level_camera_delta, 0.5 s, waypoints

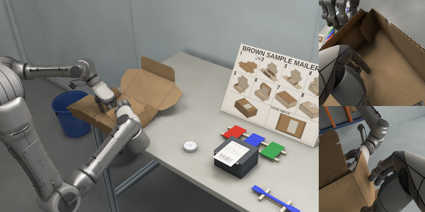R -196 954 1326, 12 57 82, -56 -64 53, 53, tips 13 17 134, 24 86 135, 6 86 135, -11 86 131. L -303 1029 1452, 6 100 6, -74 1 67, 55, tips 11 -1 133, 14 -99 135, 7 -47 79, -10 -44 70. Base. Camera 1846, -4 57 82, 100 8 0

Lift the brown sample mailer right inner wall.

R542473460503496509486t501506500i501491500m500491500r500491500 L497512500499500501497t500497500i502501501m500500500r500500500 B500500500
